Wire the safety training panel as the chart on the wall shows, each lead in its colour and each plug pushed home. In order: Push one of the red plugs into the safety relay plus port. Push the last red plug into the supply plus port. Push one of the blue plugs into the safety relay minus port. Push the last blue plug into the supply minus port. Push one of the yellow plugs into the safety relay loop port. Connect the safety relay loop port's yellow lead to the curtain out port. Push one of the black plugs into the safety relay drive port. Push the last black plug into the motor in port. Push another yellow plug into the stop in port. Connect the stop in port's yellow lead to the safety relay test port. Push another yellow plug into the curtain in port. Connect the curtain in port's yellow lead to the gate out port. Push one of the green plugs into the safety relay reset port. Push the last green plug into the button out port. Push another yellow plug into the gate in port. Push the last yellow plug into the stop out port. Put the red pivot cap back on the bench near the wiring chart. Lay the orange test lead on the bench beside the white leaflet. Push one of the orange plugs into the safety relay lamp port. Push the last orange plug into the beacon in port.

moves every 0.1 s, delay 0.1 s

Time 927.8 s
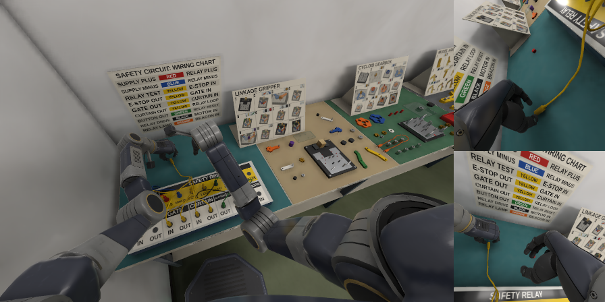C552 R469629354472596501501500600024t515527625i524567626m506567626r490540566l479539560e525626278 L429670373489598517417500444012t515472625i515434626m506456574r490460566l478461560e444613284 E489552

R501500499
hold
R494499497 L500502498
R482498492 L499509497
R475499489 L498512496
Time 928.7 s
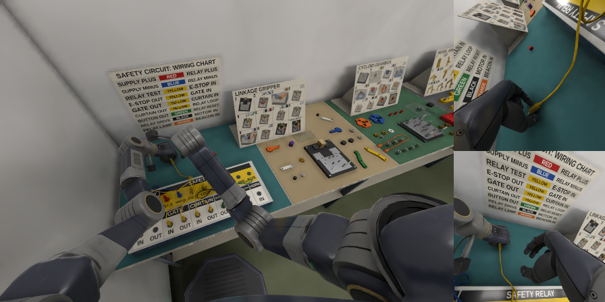C552 R457630350473596501501499600024t515527625i524567626m506567626r490540566l479539560e520624279 L428674373489598517417500444010t515471625i515435626m506456574r490460566l478461560e443614285 E489552

Lt500495500i501508500
Lt500495500i501508500
Lt500495500i501509499
Lt500498499i501507498
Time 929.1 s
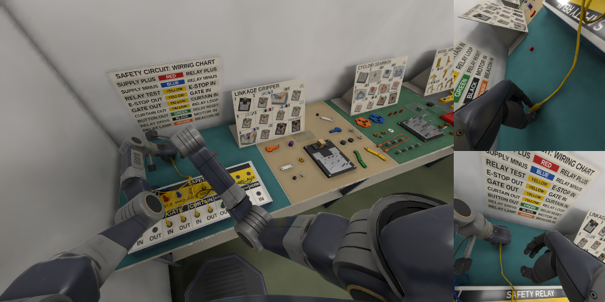C552 R457629350472596501501500600024t515527625i524567626m506567626r490540566l479539560e520624279 L428674373489598518417501444002t515465625i515440627m506456574r490460566l478461560e443614285 E489552

Lt501494498i502511497m500500499r500500499l501500499
Lt501491496i502514495m500500497r500500497l501500497
Lt501491497
Lt500491497m500500497r500500497l501500497
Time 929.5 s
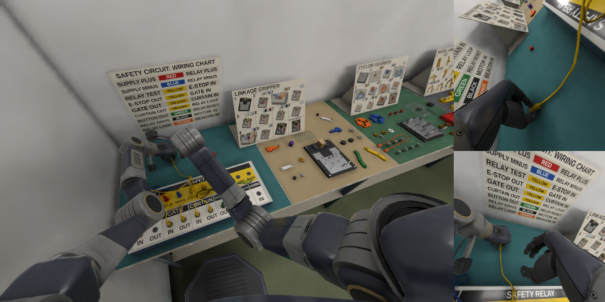C552 R457629350472596501501500600024t515527625i524567626m506567626r490540566l479539560e520624279 L428674373489598518417501444000t515464624i516442626m506456572r490460563l479461557e443614285 E489552

Li502513496m501500497r500500497l501499497
L499501496498499500500t501490497m501500497
L500493496498498499500m500500497r500500497l500500498
L501484497497496496500t501491498m500500497r500499497l500500498
